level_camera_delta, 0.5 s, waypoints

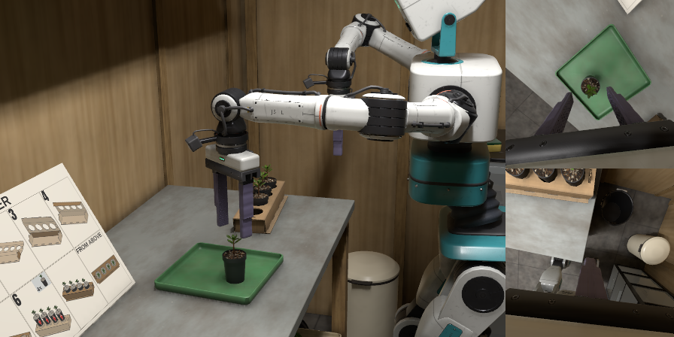R 226 544 1846, 0 100 0, 24 0 97, 0. L -54 550 1329, 0 100 0, -61 -1 79, 72. Base. Camera 681, -1 30 95, 100 3 0

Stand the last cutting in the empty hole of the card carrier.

R500500500500500500501 L496571501500500499500
